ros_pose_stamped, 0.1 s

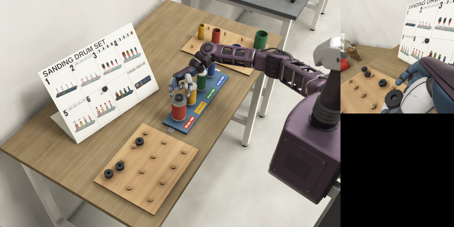R 562 -72 131, -48 68 -55, 81 59 3, 29, tips 12 10 104, 12 68 105, 5 37 62, -8 34 53, -18 34 48. Base. Camera -70 662 1107, 45 -49 -74, -74 -67 0
pose: {position: {x: 0.5616, y: -0.0723, z: 0.1307}, orientation: {x: -0.394, y: -0.787, z: -0.226, w: 0.417}}
gripper: {position: 0.0292}
thumb: {thumb_x: 0.0122, thumb_y: 0.0105, thumb_z: 0.1042}
index: {index_x: 0.0123, index_y: 0.0677, index_z: 0.1052}
middle: {middle_x: 0.0054, middle_y: 0.0369, middle_z: 0.0619}
ring: {ring_x: -0.0084, ring_y: 0.0336, ring_z: 0.0533}
little: {little_x: -0.0184, little_y: 0.0336, little_z: 0.0483}
base: {forward: 0.0000, left: 0.0000, turn_left: 0.000}

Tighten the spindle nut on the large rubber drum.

pose: {position: {x: 0.5621, y: -0.0723, z: 0.1324}, orientation: {x: -0.340, y: -0.837, z: -0.204, w: 0.378}}
gripper: {position: 0.0290}
thumb: {thumb_x: 0.0123, thumb_y: 0.0102, thumb_z: 0.1042}
index: {index_x: 0.0124, index_y: 0.0680, index_z: 0.1050}
middle: {middle_x: 0.0054, middle_y: 0.0362, middle_z: 0.0613}
ring: {ring_x: -0.0084, ring_y: 0.0337, ring_z: 0.0546}
little: {little_x: -0.0183, little_y: 0.0337, little_z: 0.0490}
base: {forward: 0.0002, left: 0.0000, turn_left: 0.000}
